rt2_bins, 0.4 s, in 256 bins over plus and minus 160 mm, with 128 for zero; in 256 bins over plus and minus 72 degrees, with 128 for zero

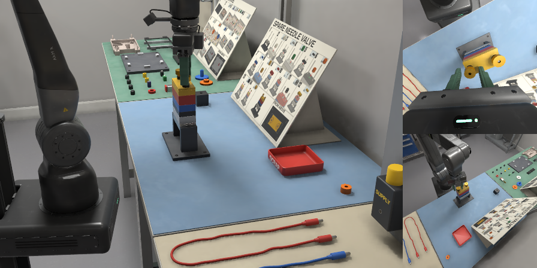R 371 64 208, -1 1 -100, 13 99 1, 41. Base. Camera 363 -1150 598, 3 91 -41, 100 -4 -1

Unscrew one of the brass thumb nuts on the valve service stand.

0 128 128 128 128 128 128 167 128 128 128
